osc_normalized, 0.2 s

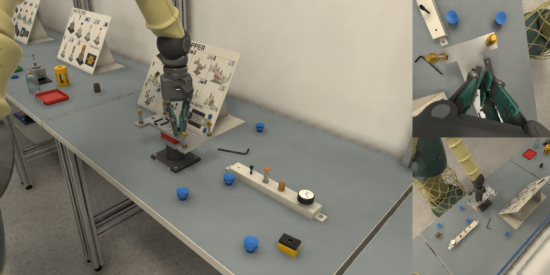R 654 -144 128, -5 -4 -100, -65 76 0, 8. Camera -61 -647 576, 76 44 -48, 50 -87 -1

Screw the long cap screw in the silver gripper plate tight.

[0.000, 0.000, 0.000, 0.001, -0.001, 0.019, 0.59]
